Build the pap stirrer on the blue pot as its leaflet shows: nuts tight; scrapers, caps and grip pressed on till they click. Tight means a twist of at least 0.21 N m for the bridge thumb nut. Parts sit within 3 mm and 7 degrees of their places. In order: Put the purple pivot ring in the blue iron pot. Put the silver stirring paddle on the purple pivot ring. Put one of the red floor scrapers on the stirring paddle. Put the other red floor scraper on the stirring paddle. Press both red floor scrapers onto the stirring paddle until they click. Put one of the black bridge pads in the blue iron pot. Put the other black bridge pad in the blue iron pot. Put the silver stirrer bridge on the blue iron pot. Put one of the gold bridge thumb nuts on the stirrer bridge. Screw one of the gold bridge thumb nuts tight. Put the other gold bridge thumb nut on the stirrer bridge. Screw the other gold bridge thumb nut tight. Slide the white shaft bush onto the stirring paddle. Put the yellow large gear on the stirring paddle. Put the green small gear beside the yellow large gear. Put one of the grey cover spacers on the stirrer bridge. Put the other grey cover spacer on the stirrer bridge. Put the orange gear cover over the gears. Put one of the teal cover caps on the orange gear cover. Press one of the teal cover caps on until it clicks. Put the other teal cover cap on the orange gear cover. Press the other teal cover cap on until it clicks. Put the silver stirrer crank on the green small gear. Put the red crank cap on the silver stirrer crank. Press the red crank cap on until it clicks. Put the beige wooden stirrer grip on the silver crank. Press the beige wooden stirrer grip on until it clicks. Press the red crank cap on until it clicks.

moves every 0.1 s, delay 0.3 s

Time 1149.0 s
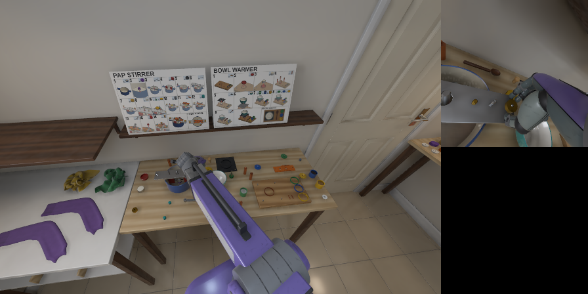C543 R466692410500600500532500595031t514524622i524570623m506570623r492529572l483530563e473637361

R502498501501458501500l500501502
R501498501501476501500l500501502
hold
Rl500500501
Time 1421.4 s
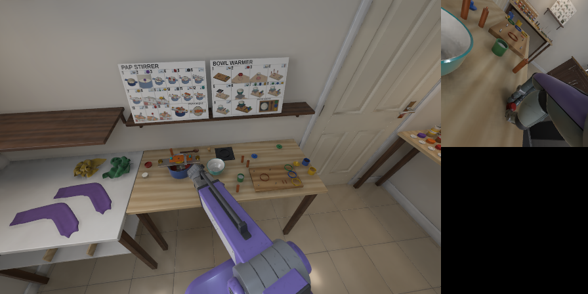C543 R496716382499600497600501493013t515531623i524558622m506560623r492532578l482532570e480657361

R501482500t500506499i500498500r500499496
R501480500m500495498r500499496l501499496
R501482500t500505498i500497499r500499496l501499496
R501489499t500506498r500499496
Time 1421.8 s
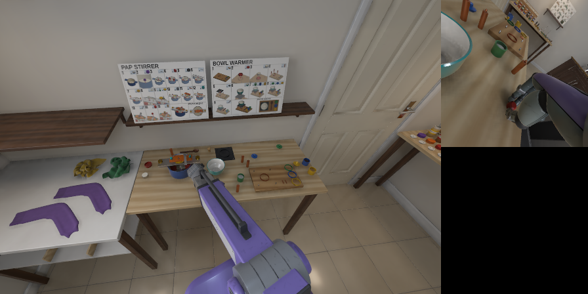C543 R496714381499600497600501493012t515534622i523561622m506561623r492531576l482532568e480655361

Rr500499496l501500498
R500499500
Ri499499500r500500496l500501499
R501497500
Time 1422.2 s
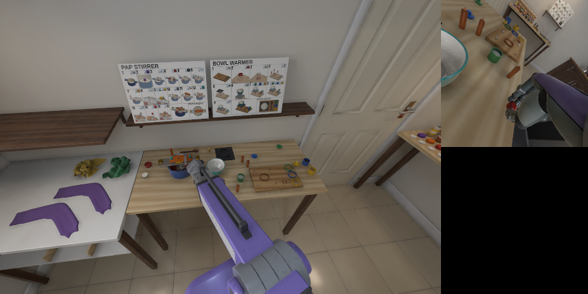C543 R496707381499600497600501493012t515533622i524560622m506560623r492530572l483530563e480649360

R501487500
R499476501500499500500
R489469510500493500500
R478469520500487500500t499507498i500497500m500495498r500500498l501500500
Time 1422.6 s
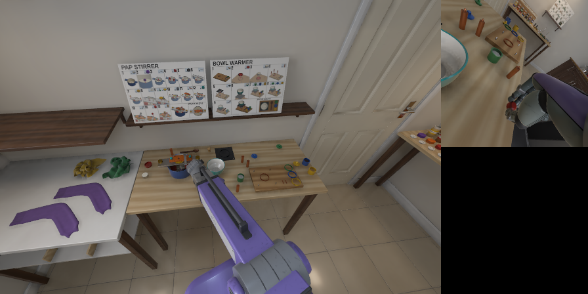C543 R496706381499600497600501493012t515533622i523560622m506560623r492529569l483531561e480649360

R470474527501483500500t499508497m500494497r500500497l501500499
R467479530501481500500t500509497i500497499r500500496l501500498
R465483531501480500500l501500498
R465484531501480500500r499500496
